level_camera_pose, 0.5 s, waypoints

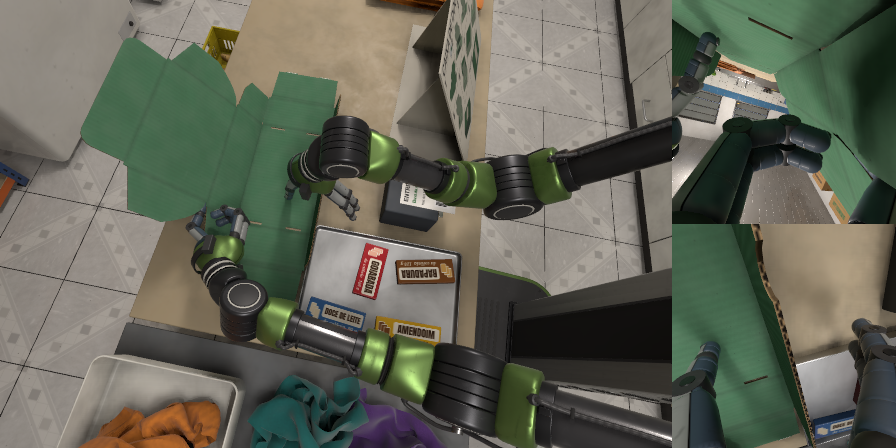R 5 692 297, 15 99 -5, 94 -16 -30, 126, tips 0 -75 146, 12 74 147, -12 73 146. L -172 655 274, 5 27 96, -97 23 -1, 22, tips 0 61 139, 12 22 103, -12 22 106. Base. Camera 727, 5 94 34, 100 -5 0
R501673324515599495594484470126t500500500i500500500m500500500 L457664319505527596403523499022t500500500i500500500m500500500 B500500500

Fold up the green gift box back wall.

L457664318505527596403523499024i500499500m500493513
